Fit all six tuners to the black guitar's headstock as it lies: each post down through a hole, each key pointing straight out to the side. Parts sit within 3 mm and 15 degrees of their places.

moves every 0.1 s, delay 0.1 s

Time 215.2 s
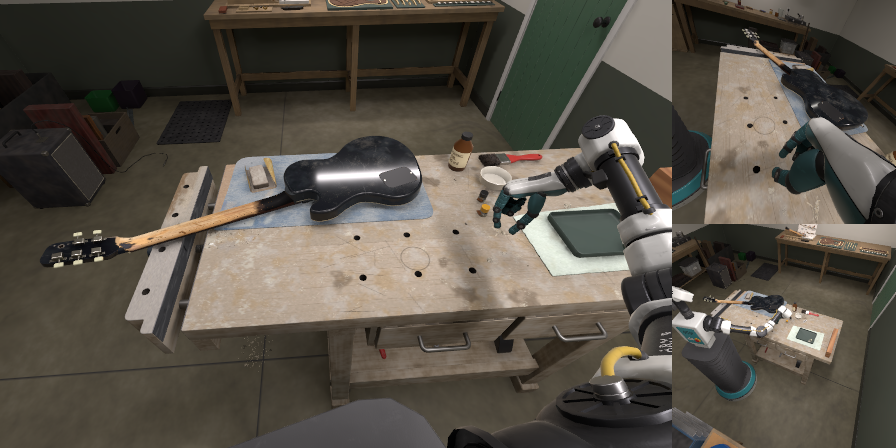C548 R595629364482594471415500553007t515531625i515562625m506544574r490540566l479539560e603583291 E482548

B499494502
B499496501
B500497501
hold
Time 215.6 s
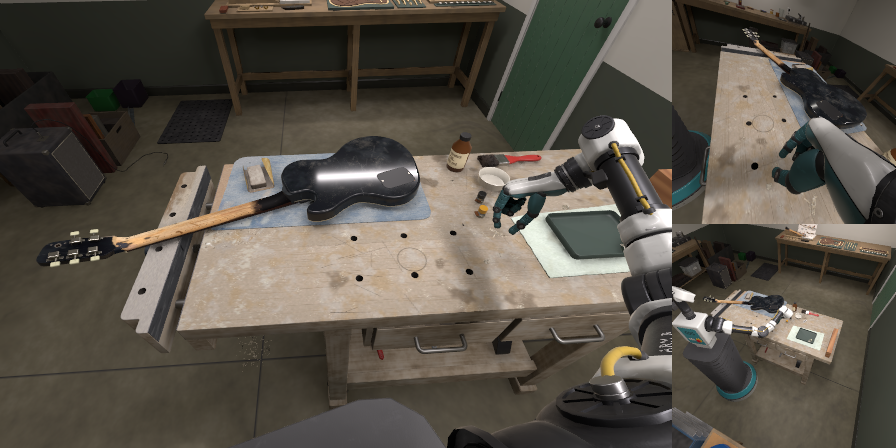C548 R595629364482594471415500553007t515531625i515562625m506544574r490540566l479539560e603583291 E482548

B499499500
B498498500
B498495502
B497492503
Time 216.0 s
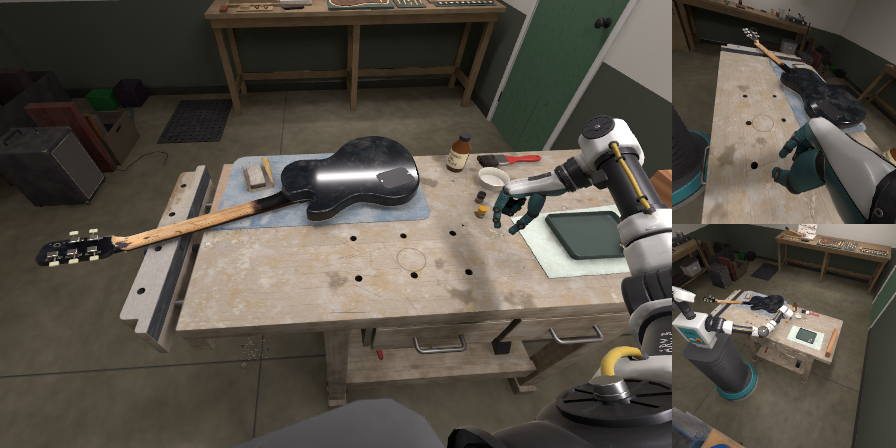C548 R595628364482594471415500553007t515531625i515562625m506544574r490540566l479539560e604583292 E482548

B495490503
B494487503
B493484504
B492482506
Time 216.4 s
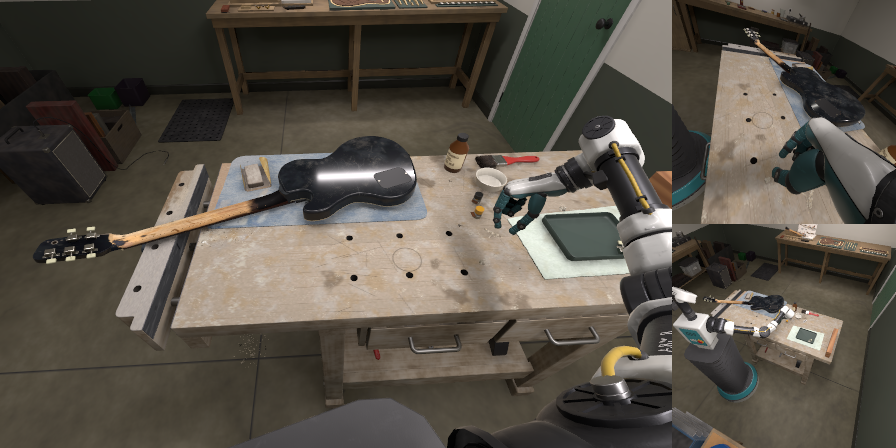C548 R595629364482594471415500553007t515531625i515562625m506544574r490540566l479539560e604583292 E482548

B491481506
B490478507
B489476507
B488473508
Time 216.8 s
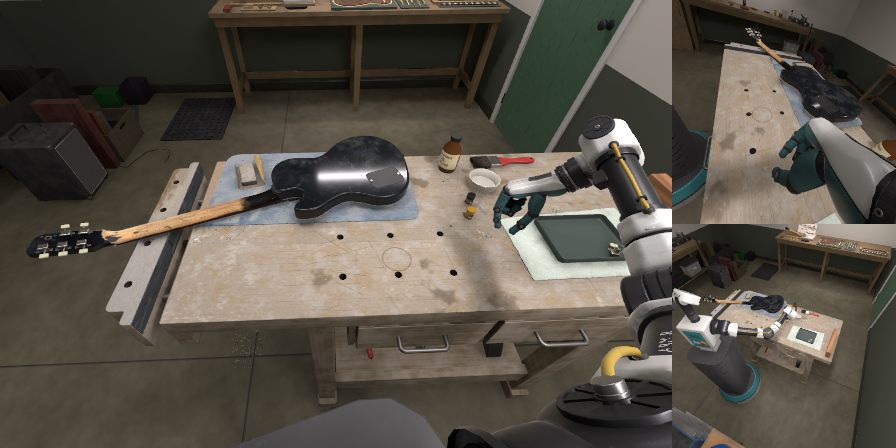C548 R595628364482594471415500553007t515531625i515562625m506544574r490540566l479539560e605583292 E482548

B487472509
B486470509
B485468509
B485467510
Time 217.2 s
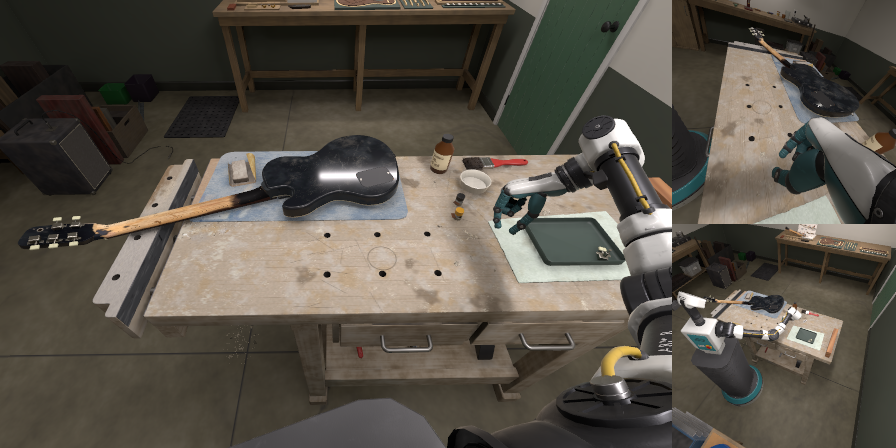C548 R595629364482594471415500553007t515531625i515562625m506544574r490540566l479539560e605583292 E482548

B485466510
B484464511
B483463511
B483463511
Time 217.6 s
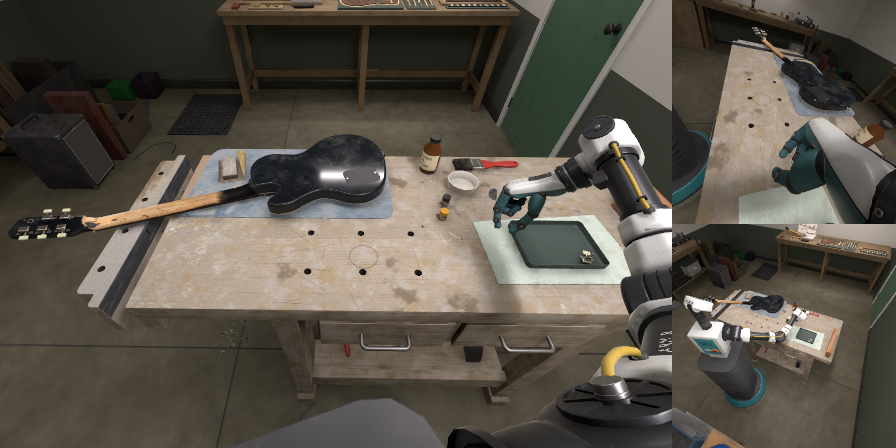C548 R595628364482594471415500553007t515531625i515562625m506544574r490540566l479539560e605583292 E482548

B483462511
B483462512
B483462512
B483462511
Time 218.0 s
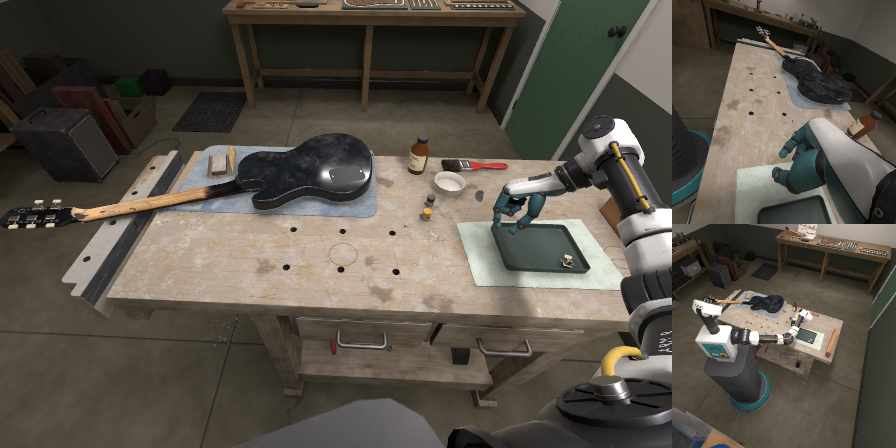C548 R595629364482594471415500553007t515531625i515562625m506544574r490540566l479539560e605583292 E482548

B483462511
B483462511
B483462511
B483463511
